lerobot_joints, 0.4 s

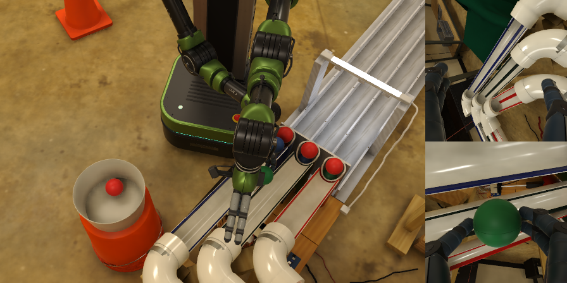R joints -52 36 67 -40 -75 -95, 565 280 544, 22 29 -93, -90 43 -8, 61, tips 0 -39 146, 12 39 147, -12 40 146. L joints 0 89 23 0 -108 0, 896 222 897, 70 0 -72, -72 0 -70, 126, tips 0 75 145, 12 -74 147, -12 -74 147. Torso joints 242. Camera 1262 224 1831, -52 -9 -85, -22 98 2
{"right_j1.pos": -51.6, "right_j2.pos": 36.3, "right_j3.pos": 67.3, "right_j4.pos": -40.0, "right_j5.pos": -74.8, "right_j6.pos": -95.4, "right_grip.pos": 49, "right_thumb_x.pos": 0.0, "right_thumb_y.pos": -38.9, "right_thumb_z.pos": 145.8, "right_index_x.pos": 11.5, "right_index_y.pos": 39.3, "right_index_z.pos": 146.7, "right_middle_x.pos": -11.5, "right_middle_y.pos": 39.6, "right_middle_z.pos": 146.3, "left_j1.pos": 0.1, "left_j2.pos": 89.0, "left_j3.pos": 23.2, "left_j4.pos": 0.1, "left_j5.pos": -107.7, "left_j6.pos": 0.0, "left_grip.pos": 100, "left_thumb_x.pos": 0.0, "left_thumb_y.pos": 75.2, "left_thumb_z.pos": 145.4, "left_index_x.pos": 11.5, "left_index_y.pos": -74.1, "left_index_z.pos": 146.5, "left_middle_x.pos": -11.5, "left_middle_y.pos": -74.1, "left_middle_z.pos": 146.5, "t1.pos": 242.5}

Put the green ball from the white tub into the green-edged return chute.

{"right_j1.pos": -56.3, "right_j2.pos": 42.9, "right_j3.pos": 45.7, "right_j4.pos": -46.2, "right_j5.pos": -65.3, "right_j6.pos": -78.3, "right_grip.pos": 37, "right_thumb_x.pos": 0.0, "right_thumb_y.pos": -35.5, "right_thumb_z.pos": 145.6, "right_index_x.pos": 11.5, "right_index_y.pos": 37.1, "right_index_z.pos": 146.0, "right_middle_x.pos": -11.5, "right_middle_y.pos": 37.3, "right_middle_z.pos": 146.0, "left_j1.pos": 0.0, "left_j2.pos": 89.0, "left_j3.pos": 23.1, "left_j4.pos": 0.1, "left_j5.pos": -107.7, "left_j6.pos": 0.0, "left_grip.pos": 100, "left_thumb_x.pos": 0.0, "left_thumb_y.pos": 75.2, "left_thumb_z.pos": 145.4, "left_index_x.pos": 11.5, "left_index_y.pos": -74.1, "left_index_z.pos": 146.5, "left_middle_x.pos": -11.5, "left_middle_y.pos": -74.1, "left_middle_z.pos": 146.5, "t1.pos": 242.4}
